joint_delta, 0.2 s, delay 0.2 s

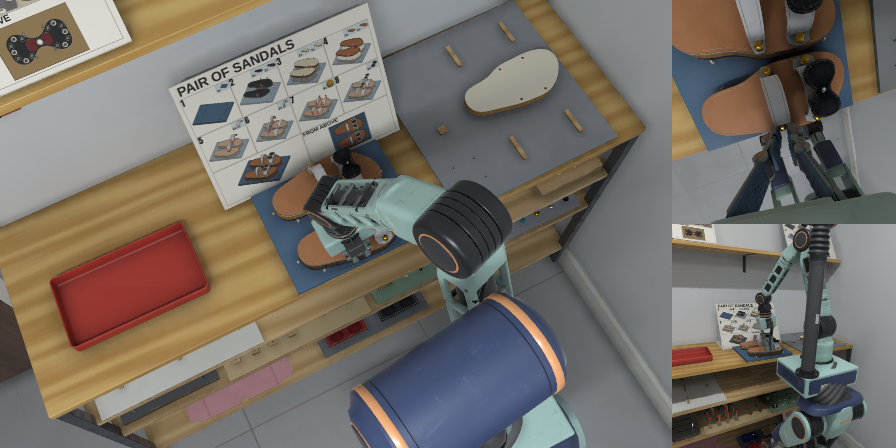R joints -12 13 8 131 -17 41 32, 360 67 68, 1 -17 -99, 0 -99 17, 12. Torso joints 305. Base. Camera -124 277 1428, 38 -13 -92, -44 -90 -5

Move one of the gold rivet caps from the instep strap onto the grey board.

R470514495492461520554492 B500500500
